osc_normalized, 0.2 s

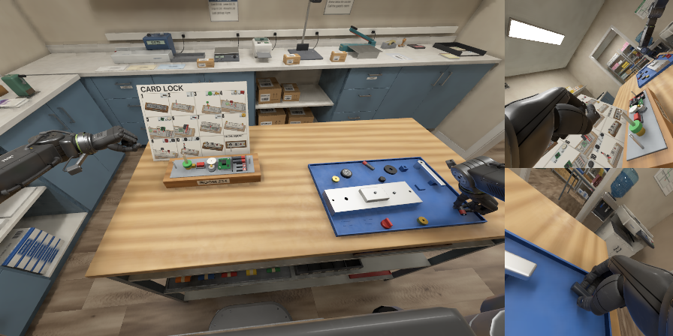R 369 -741 19, -2 -5 -100, -31 -95 5, 10, tips 13 27 105, 20 50 105, 5 50 105, -8 34 52, -18 33 47. L 597 320 171, 29 -62 -73, -24 69 -68, 0, tips 29 -54 85, 17 -35 54, 4 -34 54, -8 -32 49, -19 -32 46. Base. Head -5 48. Camera 132 -7 552, 66 -6 -74, -9 -100 0

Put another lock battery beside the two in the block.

[0.002, 0.004, 0.008, 0.000, 0.000, 0.000, 1.00, 0.000, 0.000, 0.000, 0.000, 0.000, 0.000, 0.000, 0.000, 0.000, 0.000, 0.000, 0.000, 0.000, 0.000, 0.000, 0.000, 0.000, 0.000, 0.000, 0.000, 0.000, 1.00, 0.000, 0.000, 0.000, 0.000, 0.000, 0.000, 0.000, 0.000, 0.000, 0.000, 0.000, 0.000, 0.000, 0.000, 0.000, 0.000, 0.000, 0.000, 0.000, 0.000]
